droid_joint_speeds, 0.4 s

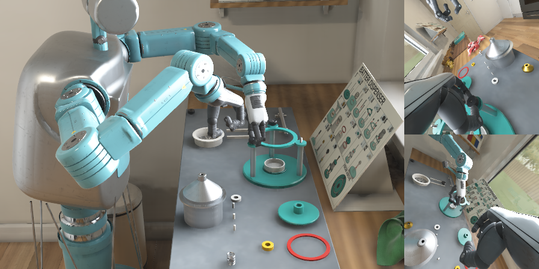R joints 121 78 -79 120 105 -76 5, 450 -291 273, 0 0 -100, 77 64 0, 13, tips 17 27 106, 17 67 108, 6 43 74. L joints 106 16 -92 86 98 -53 -10, 531 -57 127, 0 1 -100, -22 97 1, 10, tips 17 -29 107, 18 -63 108, 6 -44 68. Torso joints 199. Base. Camera 437 -1473 865, -3 89 -45, 100 2 -3

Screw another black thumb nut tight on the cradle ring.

[0.00, 0.00, 0.00, 0.00, 0.00, 0.00, 0.00, 0.86, 0.000, 0.000, 0.000, 0.000, 0.000, 0.000, 0.000, 0.000, 0.000, -0.19, -0.56, 0.35, -1.22, 0.73, -1.13, -2.29, 1.00, 0.000, -0.002, -0.001, 0.000, 0.000, 0.000, 0.000, 0.000, -0.008, 0.000, 0.000, 0.000, 0.000]
